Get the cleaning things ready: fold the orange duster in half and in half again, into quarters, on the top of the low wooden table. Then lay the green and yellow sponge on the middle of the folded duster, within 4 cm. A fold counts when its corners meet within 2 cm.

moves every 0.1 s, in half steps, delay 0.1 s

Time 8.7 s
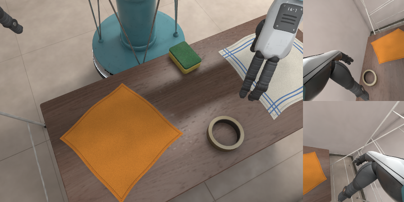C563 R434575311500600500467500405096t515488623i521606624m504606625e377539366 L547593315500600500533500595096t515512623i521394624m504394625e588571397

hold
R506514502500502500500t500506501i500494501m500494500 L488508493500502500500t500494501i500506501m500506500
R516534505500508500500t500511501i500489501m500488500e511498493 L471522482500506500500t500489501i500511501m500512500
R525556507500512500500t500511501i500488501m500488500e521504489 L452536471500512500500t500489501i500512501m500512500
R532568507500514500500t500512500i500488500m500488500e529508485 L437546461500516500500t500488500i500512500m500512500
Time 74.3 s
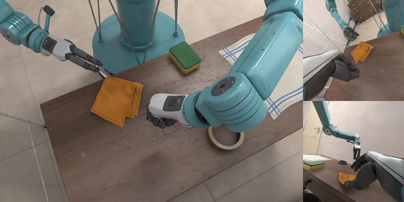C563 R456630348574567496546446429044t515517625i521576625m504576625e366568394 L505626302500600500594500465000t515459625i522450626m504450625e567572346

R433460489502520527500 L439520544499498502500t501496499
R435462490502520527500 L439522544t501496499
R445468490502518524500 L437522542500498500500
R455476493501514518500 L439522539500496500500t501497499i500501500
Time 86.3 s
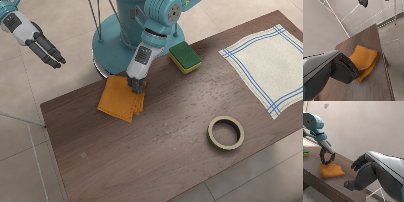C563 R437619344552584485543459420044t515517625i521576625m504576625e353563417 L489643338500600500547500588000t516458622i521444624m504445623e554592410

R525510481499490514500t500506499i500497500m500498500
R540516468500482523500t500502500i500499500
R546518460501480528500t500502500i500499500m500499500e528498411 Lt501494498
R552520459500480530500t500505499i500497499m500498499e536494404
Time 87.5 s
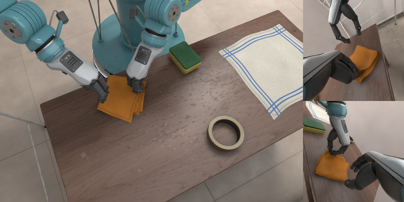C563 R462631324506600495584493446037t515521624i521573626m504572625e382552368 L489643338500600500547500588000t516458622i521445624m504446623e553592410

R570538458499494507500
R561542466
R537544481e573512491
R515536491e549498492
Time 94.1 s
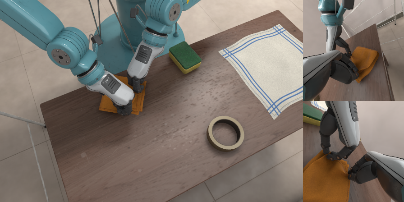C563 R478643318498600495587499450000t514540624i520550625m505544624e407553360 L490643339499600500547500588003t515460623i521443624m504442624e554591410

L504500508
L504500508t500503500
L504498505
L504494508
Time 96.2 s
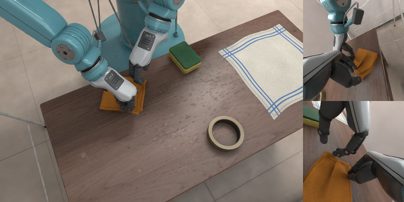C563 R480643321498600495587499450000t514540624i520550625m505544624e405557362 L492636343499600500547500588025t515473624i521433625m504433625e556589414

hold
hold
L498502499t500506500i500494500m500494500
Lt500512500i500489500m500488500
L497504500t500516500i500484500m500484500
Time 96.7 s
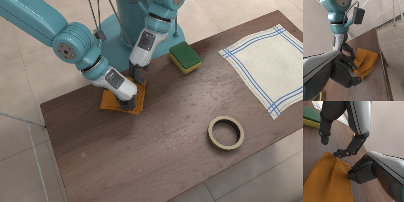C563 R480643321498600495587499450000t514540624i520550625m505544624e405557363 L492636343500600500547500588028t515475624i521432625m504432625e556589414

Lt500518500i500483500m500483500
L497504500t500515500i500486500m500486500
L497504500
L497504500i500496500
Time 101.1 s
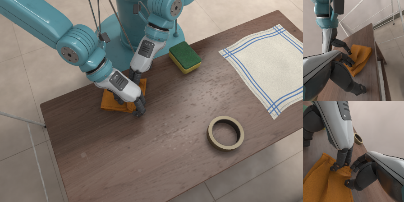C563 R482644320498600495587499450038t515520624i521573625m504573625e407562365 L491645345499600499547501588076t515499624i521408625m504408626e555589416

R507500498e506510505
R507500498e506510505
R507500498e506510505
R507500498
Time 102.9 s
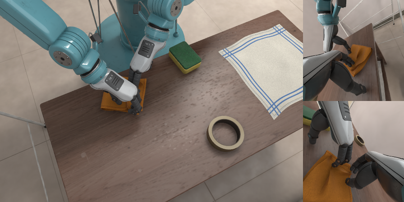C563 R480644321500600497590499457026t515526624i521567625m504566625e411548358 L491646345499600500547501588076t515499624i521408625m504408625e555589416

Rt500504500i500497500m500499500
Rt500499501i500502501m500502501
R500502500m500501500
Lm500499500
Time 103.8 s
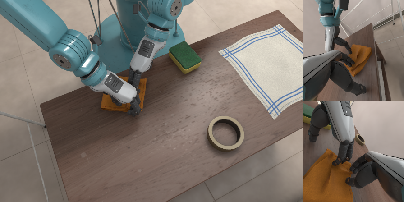C563 R480645321499600497590500457025t515527624i521566626m504567625e414547357 L491645345499600500547501588076t515499624i521408625m504408625e555589416

R499506502
hold
hold
R500506500t500496501i501504500m500503500 Lm499500500
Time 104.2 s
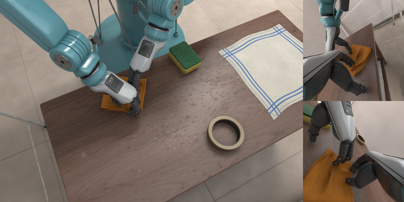C563 R480646321499600497590500457024t515527624i521566626m504567625e415546357 L491645345499600500547501588076t515499624i521408625m504407625e555589416

R500504497499500502500t500489501i501511500m500509500
Rt500487500i501513499m500509500
Rt500487500i500512499
R497504500500500500500t500490499
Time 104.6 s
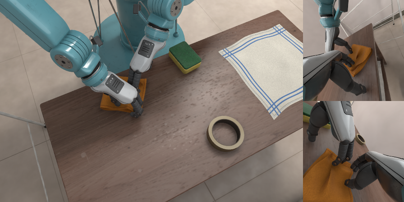C563 R480646320499600497590500457041t515520624i522577625m504575625e416546357 L491646345499600500547501588076t515499624i521408625m503408625e555589416

Rt500492500i499500501 Lm501500500
Ri500496501
Rt500501500i500499500m500499499
Rt500510499i500497499m500497499
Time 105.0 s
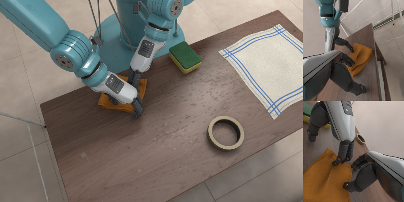C563 R480646320499600497590500457049t515513624i521578625m504576625e416546357 L491645345499600500547501588076t515499624i521408625m504407625e555589416

Rt501517498i499494499m500495499
Rt501518497i499492499m500495499 L500498500t500504500i500496500m500496500
Rt500512499i500494500m500496500 L500490500m500495500
R502498501t500503500m500497500 L502480501m500495500
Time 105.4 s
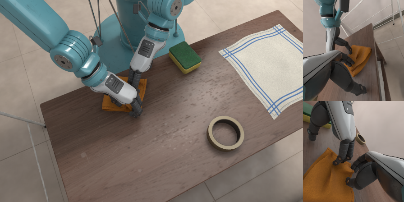C563 R479646320498600497590500457027t516529622i520572624m504571624e416546357 L491645345499600500547500588080t515501624i521405625m504406625e555589416

R502490501t500498501 L505470504m500498500
R500478503t500497501m500498500e480492497 L508466506m500501500
R498466503501504498500t500497501i500501500e460494499 L511466509
R488458503501510498500t499488502i500506501m500508501e437504507 L514470508
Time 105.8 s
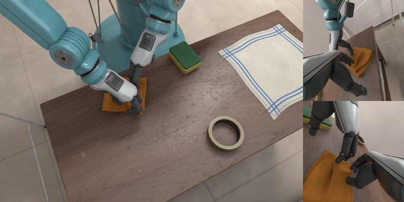C563 R480643321499600497590500457025t516529623i521570625m504568624e414545357 L492639346499600500547500588085t515503624i521404625m504403625e557588417

R476454504500514500500e423512514 L515478507
R479468501500512500500 L509488505
R490488500
hold
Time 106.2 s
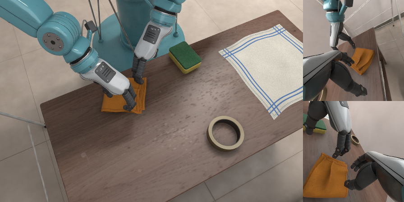C563 R476635321499600498586500449043t515518625i521576626m504576625e401546359 L495635347499600500547500588084t515503624i521404625m504404625e560586418

R500500500 L500500500t500498500i500501500m500502500
R486494505 L497500498500498500500t500493500i500506500m500507500
R467484510 L493500492t500487500i500512500m500512500
R452478516 L490500487500496500500t500488500i500512500m500512500
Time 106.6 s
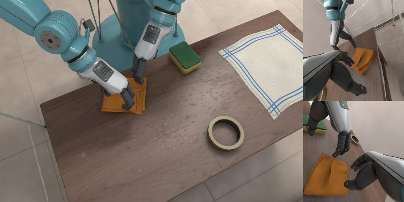C563 R474634322499600498586500449044t515518625i521576626m504576625e400546359 L495635347499600500546500589075t515499624i521408625m504408625e559586418

R445478518 L490500487500496500500t500488500i500511500m500512500
R443478522500504500500 L490500487500496500500t500489500i500512500m500512500
R442480523501510498500 L490500487500496500500t500490500i500512500m500512500
R441482528503516500500 L490500487500494500500t500491500i500512500m500511500
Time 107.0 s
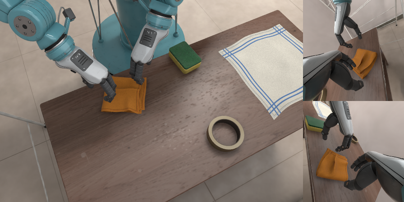C563 R462629326499600497585499448044t515518625i521576626m504576625e387543362 L492635344499600500544500590045t515484624i521423626m504424625e556588417

R441484528503518500500 L491500485t500491500i500506500m500505500
R442484529503516500500 L493502487500496500500t500497500i500504500m500504500
R442484529503516500500 L491502488500496500500t500497500e492508484
R448486525503516500500 L490502487500496500500i500503500m500501500e497508478
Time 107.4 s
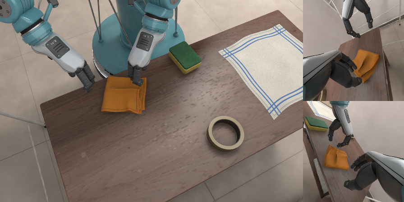C563 R450626332500600499578500438044t515518625i521576626m504576625e373543370 L491635341499600500540500591028t515476624i521432626m504432625e552590415

R456490521501512498500 L490502487500496500500t499500500i500501500e498508476
R472494514501508498500 L491504488498494499500t500499500e493508482
L491506488t500498500e487508490
L491506488500496500500e489506489
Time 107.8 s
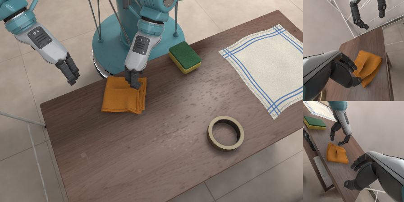C563 R442624336501600500573499431044t515518625i521576626m504576625e364543378 L488636339500600500537500593026t515475625i521434626m504433625e551592411

L491506488500496500500t500499500e495506484
L493508489500496500500e499506482
L493510489500496500500e499504482
L493510489500496500500e497504485
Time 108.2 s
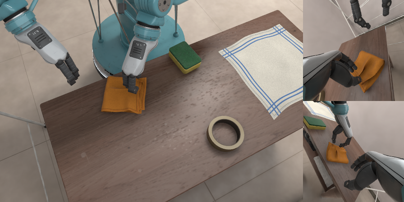C563 R442624336500600500573500431044t515518625i521576626m504576625e364543378 L487637336500600500535500594025t515473625i521434626m504433625e550593408

L493508489
L495512494500498500500
L497516498
L500518500m500501500
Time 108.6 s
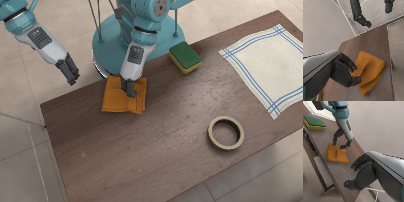C563 R442624336500600500573500431044t515518625i521576626m504576625e364543378 L486640335500600500533500595025t515473625i521434626m504433625e549594406

L500516500
L500516500
L500514500
L500510500
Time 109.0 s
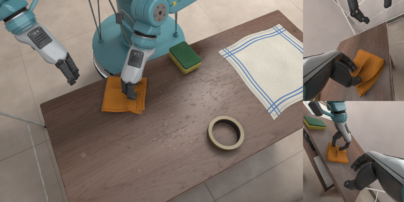C563 R442624336500600500573500431044t515518625i521576626m504576625e364543378 L485643334500600500533500595024t515473625i521434626m504433625e548594406

L500508500
hold
hold
Lt500498500i500502500m500501500
Lt500495500i500506500m500505500
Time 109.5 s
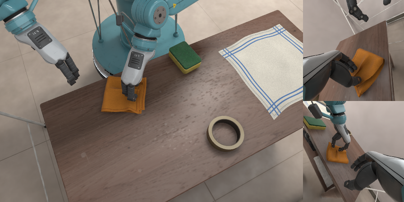C563 R442624336500600500573500431044t515518625i521576626m504576625e364543378 L485645334500600500533500595024t515473625i521434626m504434625e548594406

Lt500495500
Lt500495500i500506500m500505500
Lt500495500i500506500m500505500
Lt500495500i500506500m500505500
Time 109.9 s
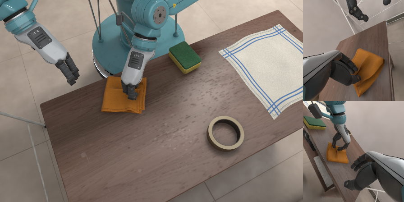C563 R442624336500600500573500431044t515518625i521576626m504576625e364543378 L485645334500600500533500595013t515468625i521440626m504439625e548594406

Lt500495500i500507500m500505500
Lt500495500i500507500m500505500
Lt500495500i500507499m500505500
Lt500494500i500507498m500505500
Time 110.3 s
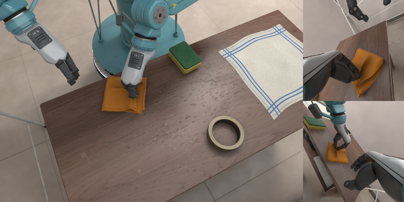C563 R442624336500600500573500431044t515518625i521576626m504576625e364543378 L485645334500600500533500595001t516462625i521447626m504445625e548594406

Lt500493499m500505500
Lt500493499i500503499m500505500
Lt500494498i500504499m500501499
Lt501489496i499507497m500502498
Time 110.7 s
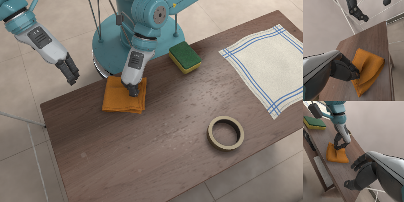C563 R442624336500600500573500431044t515518625i521576626m504576625e364543378 L485644334500600500533500595000t515462626i521449626m504450626e548594406

Lt501485495i499510497m500503498
Lt501484495
hold
hold
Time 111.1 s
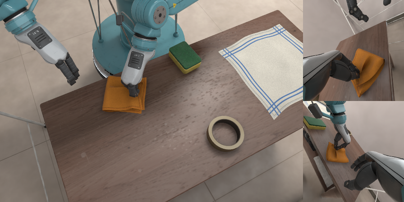C563 R442624336500600500573500431044t515518625i521576626m504576625e364543378 L485644334500600500533500595000t515460625i522451625m504450625e548594406

Li498508497m500503498
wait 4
L500500500
hold
L502500501
L505500504
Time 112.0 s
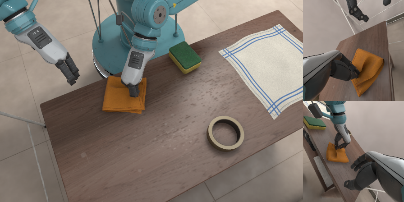C563 R442624336500600500573500431044t515518625i521576626m504576625e364543378 L485644335500600500533500595000t512458625i521454624m504449626e548594406

L508498503
L508498503
L506498505
L506498505
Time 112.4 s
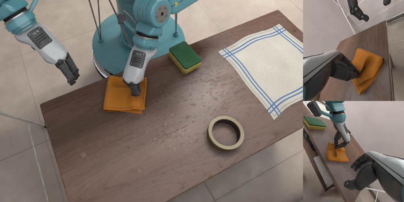C563 R442624336500600500573500431044t515518625i521576626m504576625e364543378 L487644335500600500533500595000t512458625i521454624m504449626e550594407

hold
hold
hold
Lt504490497i499504499m501503499
Lt503507501i501487503m500488502
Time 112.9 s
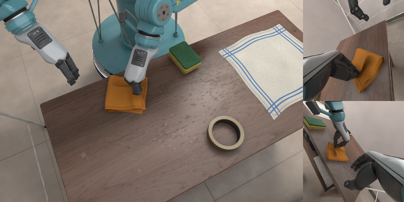C563 R442624336500600500573500431044t515518625i521576626m504576625e364543378 L488644336500600500533500595000t512458625i521454624m504449626e550593407

L502500501t502532502i503464504m500467502
Lt503542501i501452502m500455500
Lt502537499i499455497m500468498
L500500500t501524497i498473495m500483497
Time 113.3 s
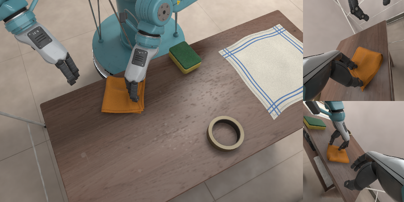C563 R442624336500600500573500431044t515518625i521576626m504576625e364543378 L488644336500600500533500595059t514489627i523419629m504412628e551593408

Li499486496
Lt500504499i500498499m500497499
hold
Lm500499500
L500500503
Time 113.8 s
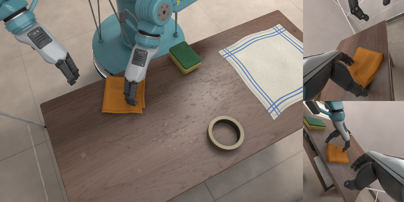C563 R442624336500600500573500431044t515518625i521576626m504576625e364543378 L488644336500600500533500595089t515505624i521401625m504402625e551593408

L502496504
L502492504
L502488504
L502482504
